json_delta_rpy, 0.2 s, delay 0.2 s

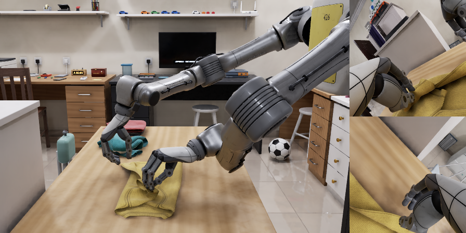R 744 -25 818, -32 -6 -94, 93 19 -33, 22, tips 15 32 134, 25 70 135, 6 70 135, -11 71 131. L 636 154 805, 49 21 -85, -78 -33 -53, 0, tips 18 -46 132, 25 -60 135, 7 -60 134, -11 -56 132. Base. Camera 562 1057 1222, 1 -97 -24, -100 -1 0

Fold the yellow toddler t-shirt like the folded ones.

{"right": {"position": {"x": 0.3, "y": 2.3, "z": -12.6}, "rotation": {"roll": -0.4, "pitch": 2.4, "yaw": -0.1}, "grip": 0.41}, "left": {"position": {"x": -0.1, "y": 0.3, "z": 0.0}}}
